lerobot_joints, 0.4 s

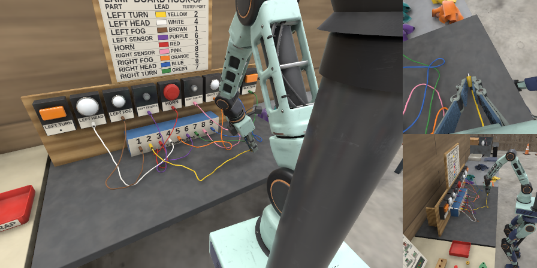R joints -6 27 -11 121 -44 36 119, 446 -168 62, 4 -50 -87, -100 -6 -1, 13. Torso joints 359. Base. Camera -158 268 558, 81 -28 -52, -33 -94 -1
{"j1.pos": -5.7, "j2.pos": 26.6, "j3.pos": -11.3, "j4.pos": 121.4, "j5.pos": -44.5, "j6.pos": 36.3, "j7.pos": 119.4, "grip.pos": 9, "t1.pos": 359.5, "forward.pos": 0.0, "left.pos": 0.0, "turn_left.pos": 0.0}

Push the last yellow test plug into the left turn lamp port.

{"j1.pos": -11.9, "j2.pos": 15.3, "j3.pos": -6.3, "j4.pos": 122.8, "j5.pos": -41.2, "j6.pos": 45.0, "j7.pos": 114.9, "grip.pos": 0, "t1.pos": 359.4, "forward.pos": -0.1, "left.pos": 0.0, "turn_left.pos": 0.0}
